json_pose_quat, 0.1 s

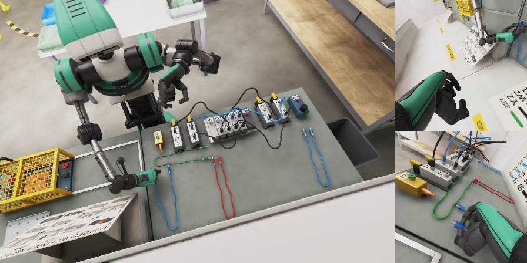R 569 2 32, -25 2 -97, 9 100 0, 2, tips 18 35 106, 18 58 108, 7 44 63, -10 42 56, -22 41 51. L 526 233 470, 97 0 -26, 0 100 0, 11, tips 17 -28 106, 17 -66 108, 6 -43 74, -10 -40 65, -21 -40 59. Base. Camera 909 228 992, -46 7 -89, 32 94 -9
{"right": {"position": [0.569, 0.002, 0.032], "rotation": [0.128, -0.045, -0.991, -0.005], "gripper": 0.002, "thumb": [0.018, 0.035, 0.106], "index": [0.018, 0.058, 0.108], "middle": [0.007, 0.044, 0.063], "ring": [-0.010, 0.042, 0.056], "little": [-0.022, 0.041, 0.051]}, "left": {"position": [0.526, 0.233, 0.470], "rotation": [0.609, -0.001, 0.793, -0.001], "gripper": 0.011, "thumb": [0.017, -0.028, 0.106], "index": [0.017, -0.066, 0.108], "middle": [0.006, -0.043, 0.074], "ring": [-0.010, -0.040, 0.065], "little": [-0.021, -0.040, 0.059]}, "base": [0.000, 0.000, 0.000]}

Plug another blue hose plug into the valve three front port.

{"right": {"position": [0.570, 0.021, 0.033], "rotation": [0.127, -0.045, -0.991, -0.006], "gripper": 0.000, "thumb": [0.020, 0.049, 0.097], "index": [0.022, 0.043, 0.098], "middle": [0.007, 0.045, 0.063], "ring": [-0.010, 0.042, 0.057], "little": [-0.021, 0.041, 0.052]}, "left": {"gripper": 0.012, "index": [0.018, -0.067, 0.108], "middle": [0.006, -0.043, 0.075], "ring": [-0.010, -0.041, 0.065]}, "base": [-0.001, -0.013, -0.003]}
